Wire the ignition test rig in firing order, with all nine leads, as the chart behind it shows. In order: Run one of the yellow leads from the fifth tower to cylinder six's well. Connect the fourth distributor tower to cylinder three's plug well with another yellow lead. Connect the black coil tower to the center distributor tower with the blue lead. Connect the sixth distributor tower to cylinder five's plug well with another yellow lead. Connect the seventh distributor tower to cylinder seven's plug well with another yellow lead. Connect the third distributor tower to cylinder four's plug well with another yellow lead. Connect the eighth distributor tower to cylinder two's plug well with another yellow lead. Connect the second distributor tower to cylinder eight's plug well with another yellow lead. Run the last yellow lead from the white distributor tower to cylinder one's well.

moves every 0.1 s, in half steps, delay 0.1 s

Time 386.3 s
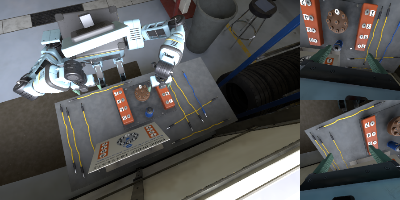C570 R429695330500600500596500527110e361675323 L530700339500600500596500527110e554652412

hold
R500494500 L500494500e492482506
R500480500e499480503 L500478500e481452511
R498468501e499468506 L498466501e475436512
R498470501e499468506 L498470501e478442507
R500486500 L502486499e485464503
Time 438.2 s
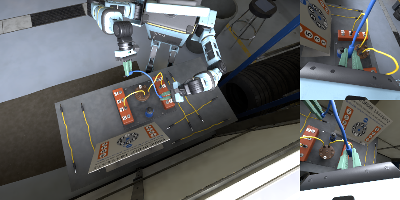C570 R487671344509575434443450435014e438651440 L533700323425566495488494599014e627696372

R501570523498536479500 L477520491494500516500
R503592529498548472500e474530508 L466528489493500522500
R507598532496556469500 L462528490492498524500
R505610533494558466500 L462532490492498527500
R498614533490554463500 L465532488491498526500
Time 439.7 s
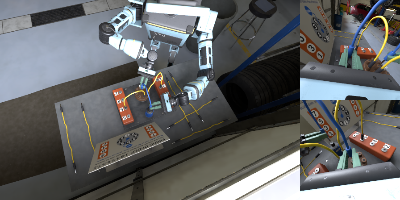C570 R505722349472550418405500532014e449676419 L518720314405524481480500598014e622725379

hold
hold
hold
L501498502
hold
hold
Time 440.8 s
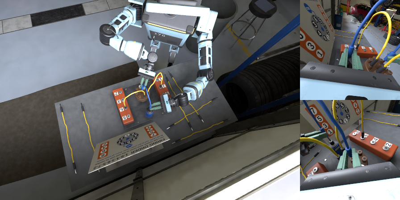C570 R505726349472550418405500532014e450679418 L518724314405523481480501598014e622727380

R502548499503500498500e505520494 L498548501502500496500
R500552500506500498500e505526494 L499558498503500493500
R500556500508500497500e498528497 L499564498503500491500
R500548500e501522497 L499558498
R500538500
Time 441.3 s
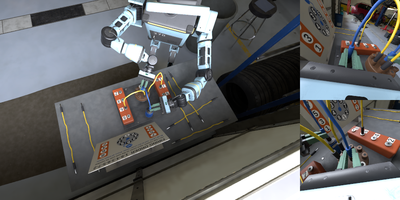C570 R505733349472549418405500533014e451683417 L518731314405524480479501598014e621731381

R500532500 L499536498504502492500
R502524499508498497500 L499526498504502495500
R502512499504498499500 L499510498503502498500
R502500499503498501500 L499496498502500499500
R502498499 L499492498500500500500
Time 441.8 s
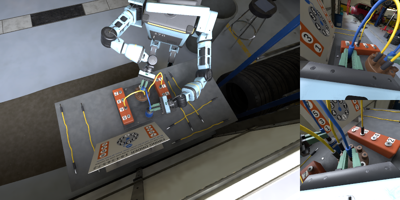C570 R505733349472550418405500532014e451683417 L518731314405524480480500598014e622731381

hold
R502496499
hold
R502496499499500498514 L499492498499500503515
R502496499499500498509
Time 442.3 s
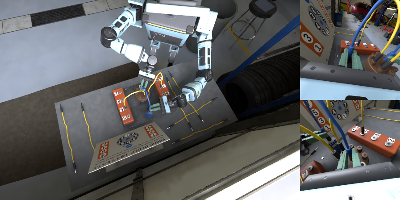C570 R505733348472550418405500532020e450683417 L518731314405524481480500598019e621730381

R500500500500500500500 L498498501
hold
R502500506 L506502501
R514486531501500502500 L537492504498502497500
R530478559505500504505e515476494 L571488508493506490500
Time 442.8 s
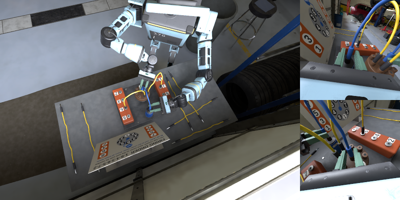C570 R506732351472550418405500532023e451682417 L520730314405524481481501598029e624730381

R556500578516500509500e546484479 L589500503480514470500
R573532583526502514500e582488464 L590518494469524451500
R577548571533504516500e604486461 L587526489465530441500
R576544552536504517500e603498466 L586530488463532438500
R579540538539502512500e597498475 L586530488462532437500
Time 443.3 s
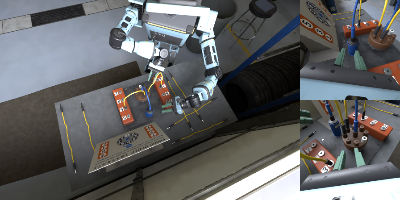C570 R525738370464564432407481531028e471678409 L544733313420558489509531595029e636717378

R582536531545498506500e588494484 L590532487462530437500
R580524525549490501500 L591526484463530438500
R576520526554482495500 L591530484465530437500
R566516526555472489500 L589528481466528436500
R556512525556466486500 L587530479468528435500
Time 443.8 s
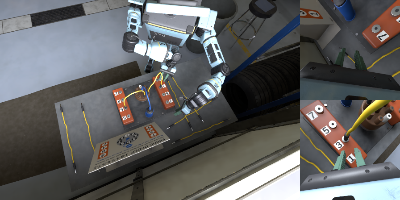C570 R545745377471589464404472507028e486681406 L569742309461590479556541572029e641706377

R550510527556466483500 L584528477469530434500
R545508527556468483500 L579524478471530433500
R540512531556472483500 L574524477474528433500
R538520535555478485500 L568526476477526438500
R530534530541484489500 L551534475484518455500
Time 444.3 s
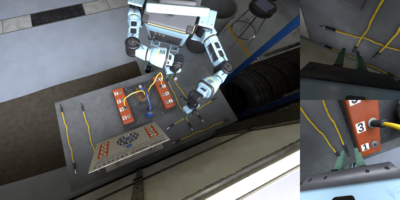C570 R558748386490599511405494470028e490691405 L590749302510591459590510543029e642702377

R517542522525490495500 L533538478491510472500
R506530513513496498500 L515526487495506486500
hold
hold
hold
